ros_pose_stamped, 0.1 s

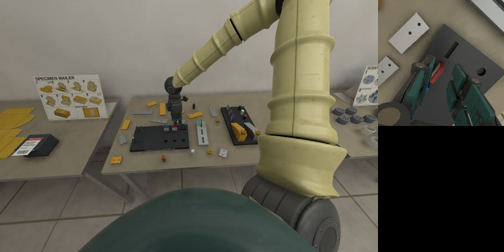R 645 -230 108, 0 0 -100, -100 10 0, 30. Base. Head -28 47. Camera 120 -37 653, 60 -32 -73, -47 -88 0
pose: {position: {x: 0.6450, y: -0.2304, z: 0.1076}, orientation: {x: -0.672, y: 0.740, z: 0.002, w: 0.001}}
gripper: {position: 0.0304}
base: {forward: 0.0000, left: 0.0000, turn_left: 0.000}
head: {pan: -0.488, tilt: 0.824}

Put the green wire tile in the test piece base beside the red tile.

pose: {position: {x: 0.6389, y: -0.2606, z: 0.1104}, orientation: {x: -0.778, y: 0.629, z: 0.001, w: -0.001}}
head: {pan: -0.487, tilt: 0.824}
